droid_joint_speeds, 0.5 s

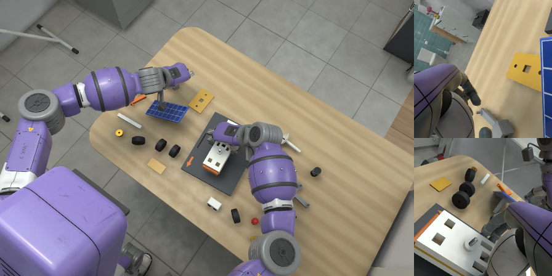R joints 102 20 -82 61 109 -67 -63, 572 -7 84, 1 0 -100, -11 99 0, 54, tips 15 13 125, 24 81 126, 6 81 125, -10 40 64. L joints 103 43 -91 75 51 -46 17, 679 264 67, 16 35 -92, -91 42 0, 21, tips 16 -21 106, 17 -72 107, 6 -43 74, -10 -40 66. Torso joints 430. Base. Camera 271 -150 1058, 28 19 -94, 58 -82 0

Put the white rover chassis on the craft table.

[0.06, 0.02, 0.03, 0.05, 0.00, -0.06, 0.07, 0.60, 0.000, 0.002, -0.002, 0.000, -0.009, 0.000, 0.000, -0.007, -0.001, 0.000, 0.000, -0.008, 0.00, 0.00, 0.00, 0.00, 0.00, 0.00, 0.00, 0.78, 0.000, 0.000, 0.000, 0.000, 0.000, 0.000, 0.000, 0.000, 0.000, 0.000, 0.000, 0.000, 0.000, 0.000, 0.000, 0.000]
